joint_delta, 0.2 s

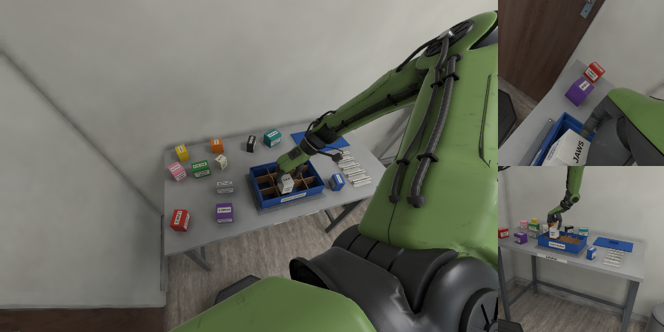R joints -54 125 104 33 56, 392 -313 145, -1 0 -100, 15 99 0, 23, tips 15 20 124, 15 72 125, 6 44 67, -10 41 59. Torso joints 767. Base. Head -25 52. Camera 118 -32 695, 56 -26 -79, -42 -91 0

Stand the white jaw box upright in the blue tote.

R500500499501500485t500505499i500495499m500500500r500500501 T485 B500500500
